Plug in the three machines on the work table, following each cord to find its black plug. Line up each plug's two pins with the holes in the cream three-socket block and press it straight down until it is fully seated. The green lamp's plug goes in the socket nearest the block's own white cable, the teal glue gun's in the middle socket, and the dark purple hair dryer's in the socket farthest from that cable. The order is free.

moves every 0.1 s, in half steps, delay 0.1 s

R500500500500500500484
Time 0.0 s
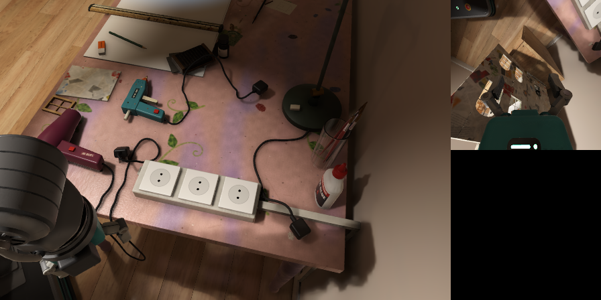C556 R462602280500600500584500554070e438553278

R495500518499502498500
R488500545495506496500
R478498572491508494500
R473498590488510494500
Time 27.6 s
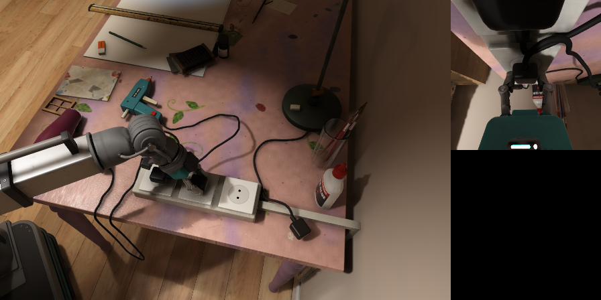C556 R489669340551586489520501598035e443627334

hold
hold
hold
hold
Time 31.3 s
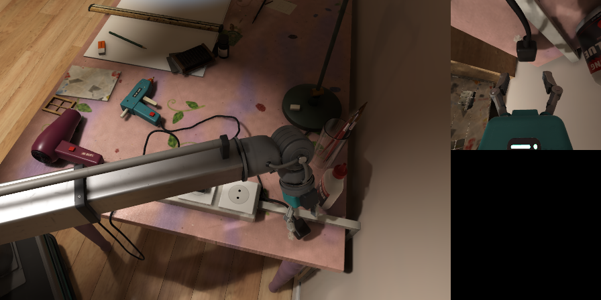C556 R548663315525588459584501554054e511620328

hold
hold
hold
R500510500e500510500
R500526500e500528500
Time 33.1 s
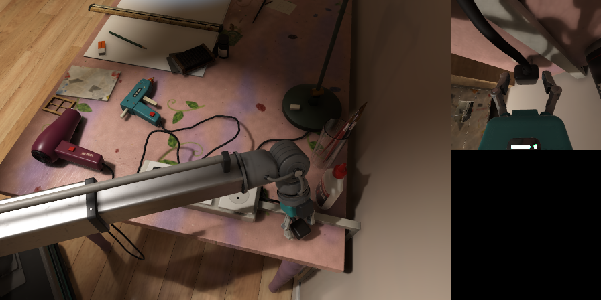C556 R548676315525588459584501554050e512633328

R500498500500500500460
R500500500500500500490
R500500500500500500490
R500500500500500500490
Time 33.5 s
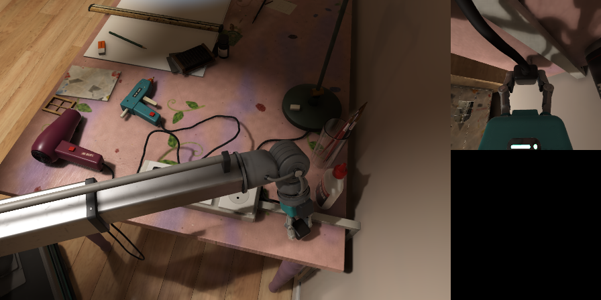C556 R548676315525588459584501554036e512633328

hold
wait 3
R500496500
R500484500e499484498
R499468498e499468498
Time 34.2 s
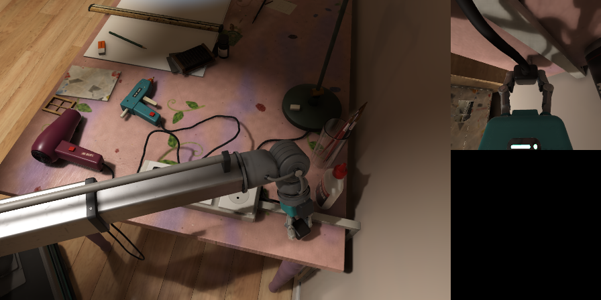C556 R548675315525588459584501554035e512632328

R499452498e498460501
R500446500e497456502
R498448501e498454504
R500456500e500456497
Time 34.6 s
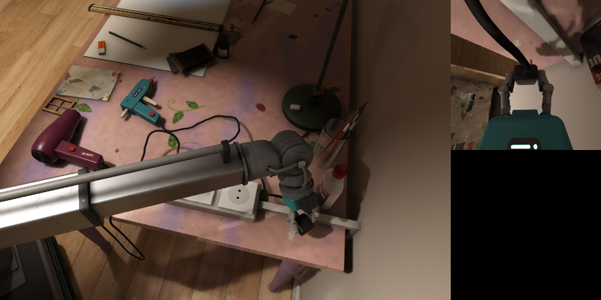C556 R548666315526587458584501554035e512624328

R500472500e500470497
hold
hold
hold
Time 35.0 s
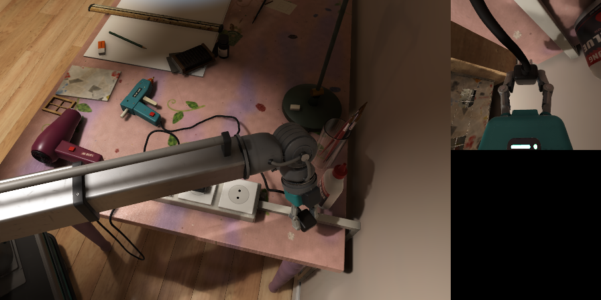C556 R548661315525588459584501554035e512618328

hold
R484500509500490500500
R467498519500478500500
R452498526500470500500
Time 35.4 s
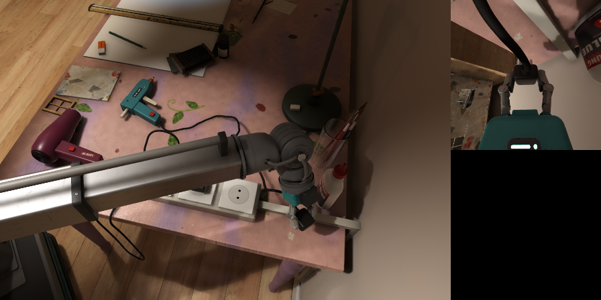C556 R546661316527588460581501558035e510618328

R448498530500464500500
R443498530502462499500
R441498532502462499500
R441500532500462500500
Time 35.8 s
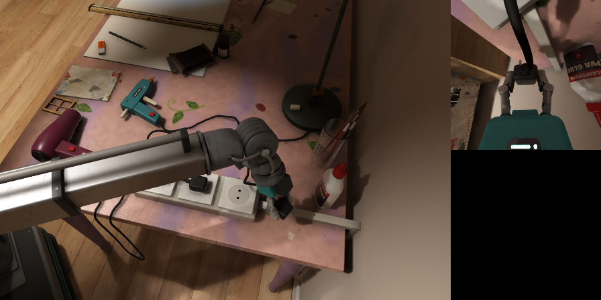C556 R534661322537588469563500577035e495618330

R443500533500462500500
R441500532500462500500
R445500529500462500500
R449500529500466500500
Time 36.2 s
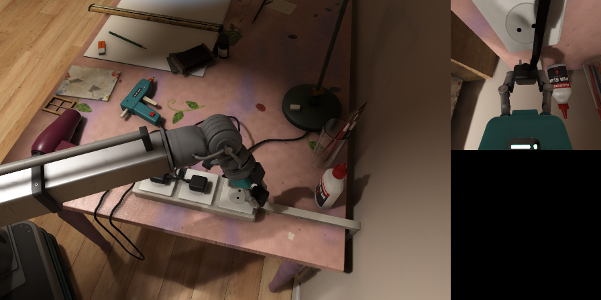C556 R522661329544587481539501592035e479618331

R456500524500470500500
R467500519500478500500
R478500511500486500500
R489500505
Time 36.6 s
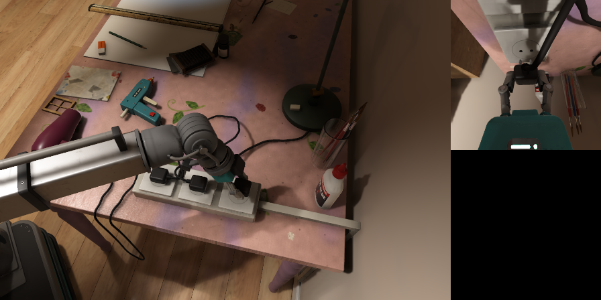C556 R513661334548587489520501598035e468618330

R497500500501498502500
hold
hold
R498500501
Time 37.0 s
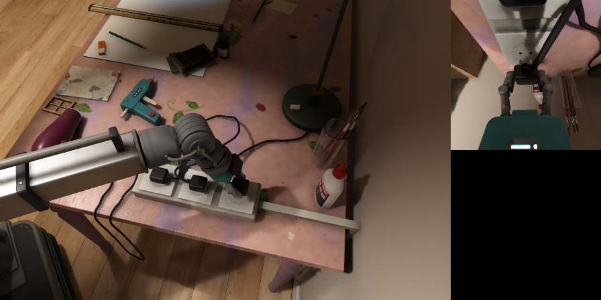C556 R512661334547588491519501598035e466618330

R498510501e498510501
R500526500e498526501
R500538500e499540498
R500540500e499542498
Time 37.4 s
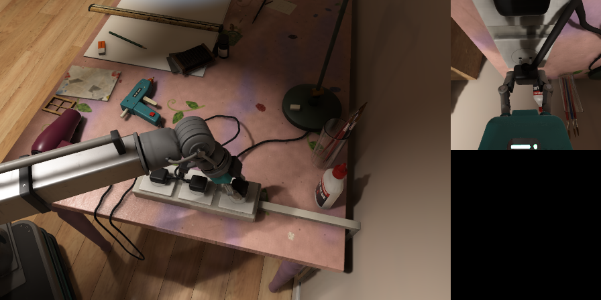C556 R512665335547588490519501598035e466621330

R500532500e497534500
Re500518500
hold
R500504500500498503500
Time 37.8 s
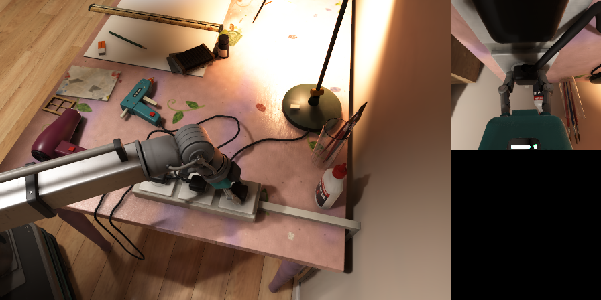C556 R512669335548587491519500598036e466627330

hold
hold
R500504500500500503519
hold
R502502499
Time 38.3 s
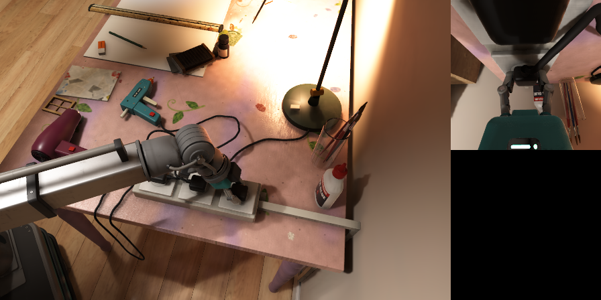C556 R512670335548587490519501598039e466627330

hold
hold
hold
hold
hold
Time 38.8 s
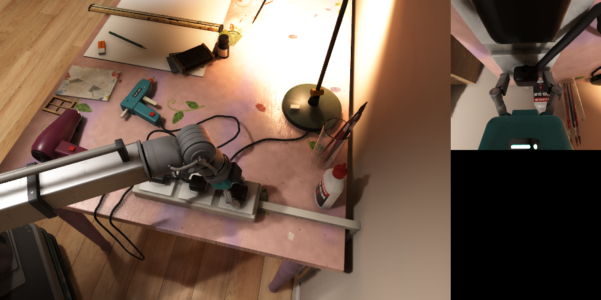C556 R512670335547588490519501598054e466627330

R500496500
R500484500e497486500
R500468500e497468500
R500452500e496458501
R500442500e493454500
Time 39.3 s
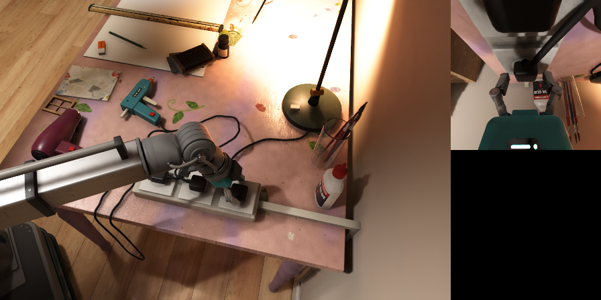C556 R512667335547588490519501598054e466624330

R500442500e493456500
R499444498e496456501
R500446500e497456500
R500450500e500456500
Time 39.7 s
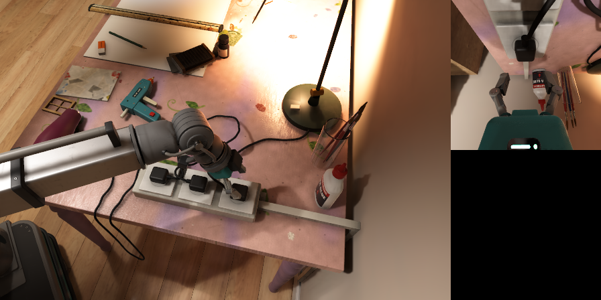C556 R512656335549587490519501598054e466614330

R500460500e504458499
R500478500e503476498
R500494500
hold
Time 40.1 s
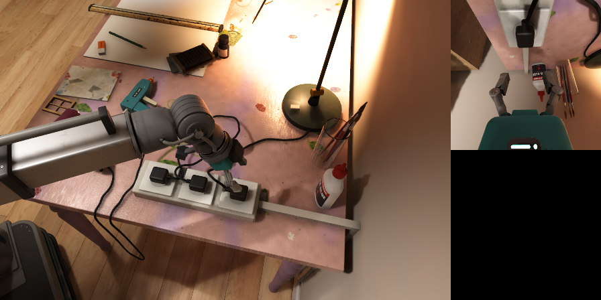C556 R512648335547588490519501598054e466605330

hold
hold
hold
hold
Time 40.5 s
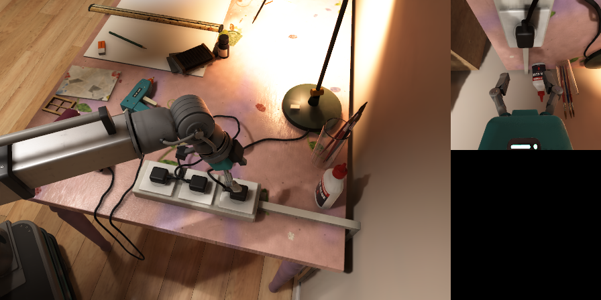C556 R512648335547588490519501598054e466606330

hold
hold
hold
hold
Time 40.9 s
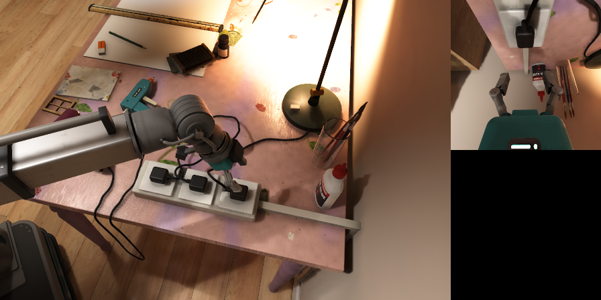C556 R512648335547588490519501598054e466606330

done
